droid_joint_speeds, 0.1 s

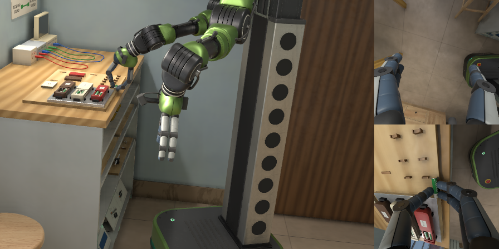R joints -20 -21 101 -49 -44 -115, 412 -184 830, 23 -9 -97, -91 33 -25, 6, tips 0 -14 145, 12 9 146, -12 9 146. L joints 51 28 60 23 -115 33, 440 591 897, 10 7 -99, -16 -98 -9, 126, tips 0 75 145, 12 -74 147, -12 -74 147. Torso joints 750. Base. Camera 817 1838 1413, -31 -89 -33, -95 30 10

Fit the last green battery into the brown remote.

[0.12, 0.17, 0.32, 0.58, -0.27, -0.61, 1.00, 0.000, 0.009, -0.004, 0.000, -0.018, -0.012, 0.000, -0.017, -0.012, 0.00, 0.01, -0.01, 0.00, 0.00, 0.00, 0.00, 0.000, 0.000, 0.000, 0.000, 0.000, 0.000, 0.000, 0.000, 0.000, 0.000, 0.000, 0.000, 0.00]
